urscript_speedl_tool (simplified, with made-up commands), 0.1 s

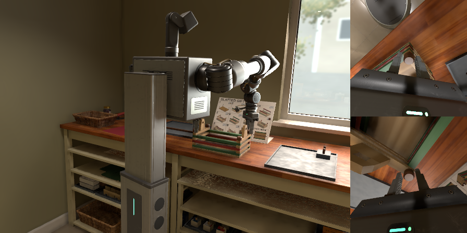R 462 395 1618, 0 100 0, -24 0 97, 35. L 132 395 1615, 0 100 0, -14 0 99, 35. Base. Camera 515, 1 19 98, 100 -3 0

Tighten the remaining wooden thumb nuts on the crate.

right: speedl(in_tool([0.000, 0.000, 0.000, 0.00, 0.00, 0.00]), a=5)
right: rq_move(255)
left: speedl(in_tool([0.000, 0.000, 0.000, 0.00, 0.00, 0.00]), a=5)
left: rq_move(255)
set_base([0.000, 0.000, 0.00])
